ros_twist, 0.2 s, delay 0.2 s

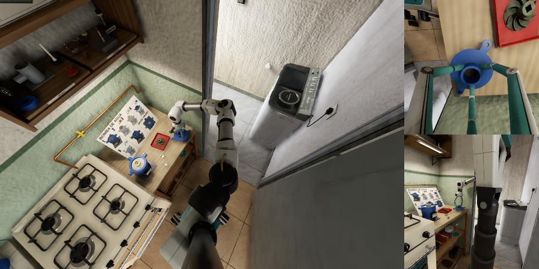R 520 -407 850, 0 0 -100, 91 -42 0, 45, tips 0 -28 198, 24 14 199, -26 16 199. Base. Camera 18 -62 1986, 28 -36 -89, -78 -62 0

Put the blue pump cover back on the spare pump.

twist: {linear: {x: 0.004, y: 0.082, z: 0.130}, angular: {x: -0.03, y: 0.03, z: 0.22}}
gripper: {position: 0.030}
thumb: {thumb_x: 0.000, thumb_y: 0.000, thumb_z: 0.000}
index: {index_x: 0.000, index_y: 0.000, index_z: 0.000}
middle: {middle_x: 0.000, middle_y: 0.000, middle_z: 0.000}
cmd_vel: {linear: {x: 0.000, y: 0.000}, angular: {z: 0.00}}
